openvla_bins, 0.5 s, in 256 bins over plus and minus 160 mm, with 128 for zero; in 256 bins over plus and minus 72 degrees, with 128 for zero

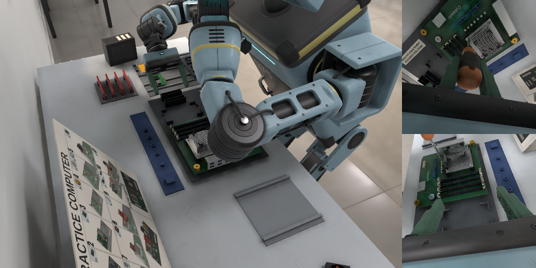R -95 -150 1077, 34 92 -19, -92 28 -29, 90. L 29 -128 930, 1 75 66, -48 59 -65, 31. Base. Camera 732, -2 -75 -66

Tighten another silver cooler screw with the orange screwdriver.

128 128 128 128 128 128 209 126 125 125 128 137 135 0 128 128 128
